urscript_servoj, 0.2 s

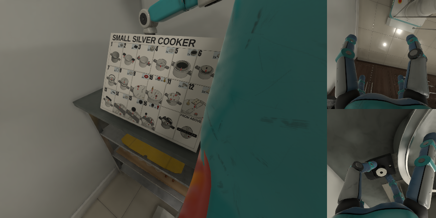R joints 60 70 -73 52 98 -74 -123, 496 -596 95, 0 0 -100, -43 90 0, 32, tips 0 -23 123, 96 0 109, 0 23 123, -92 0 112. L joints 63 82 -69 140 -95 80 -48, 300 297 167, 0 0 -100, -50 -87 0, 126, tips 0 73 123, 73 0 123, 0 -73 123, -73 0 123. Torso joints 506. Base. Head -60 38. Camera 119 -75 292, 39 -68 -62, -87 -50 0
servoj([1.0400, 1.2282, -1.2761, 0.9116, 1.7159, -1.2887, -2.1403]) # right
rq_move(190) # right
set_thumb([0.000, -0.023, 0.123]) # right
set_index([0.096, 0.000, 0.109]) # right
set_middle([0.000, 0.023, 0.123]) # right
set_ring([-0.092, 0.000, 0.112]) # right
servoj([1.1055, 1.4394, -1.2009, 2.4422, -1.6556, 1.3913, -0.8367]) # left
rq_move(0) # left
set_thumb([0.000, 0.073, 0.123]) # left
set_index([0.073, 0.000, 0.123]) # left
set_middle([0.000, -0.073, 0.123]) # left
set_ring([-0.073, 0.000, 0.123]) # left
set_torso([0.506])
set_base([0.000, 0.000, 0.0000])
set_head([-1.0463, 0.6624])

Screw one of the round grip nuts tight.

servoj([1.0398, 1.2278, -1.2761, 0.9112, 1.7157, -1.2884, -2.1378]) # right
rq_move(210) # right
set_thumb([0.000, -0.017, 0.123]) # right
set_middle([0.000, 0.018, 0.123]) # right
set_ring([-0.097, 0.000, 0.108]) # right
set_base([0.000, 0.000, -0.0001])
set_head([-1.0435, 0.6627])
